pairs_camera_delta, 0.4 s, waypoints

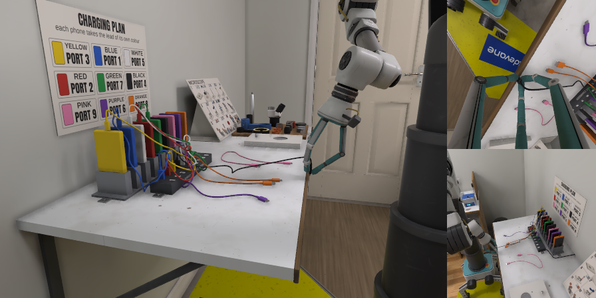R 236 54 807, -31 89 34, -90 -39 19, 3, tips 0 -15 199, 4 2 199, -4 2 199. Base. Camera 286, -2 -97 -25

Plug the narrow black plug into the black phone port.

position x=-3 y=-14 z=-3 grip=+2 thumb thumb_x=+0 thumb_y=+12 thumb_z=-4 index index_x=-16 index_y=-8 index_z=-8 middle middle_x=+15 middle_y=-8 middle_z=-8 | base forward=+0 left=+0 turn_left=+0.0
